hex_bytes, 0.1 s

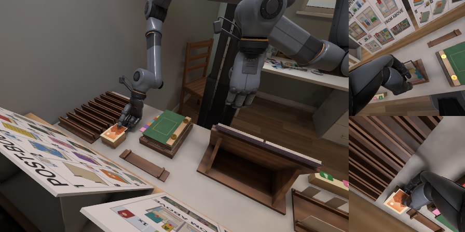R -190 468 482, -44 34 -83, 16 94 30, 7, tips 17 35 124, 25 60 125, 6 58 125, -13 40 67. L 190 242 398, 15 90 42, 12 -44 89, 10, tips 17 -33 124, 25 -60 124, 6 -61 125, -14 -61 121. Base. Camera 513, 5 64 77, 100 -8 0

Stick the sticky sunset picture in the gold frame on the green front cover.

800800800800800800FFF8008138017FE7EA8018007E5801800800800800800800800800800E3D800800800800800800800800800800800800800800800
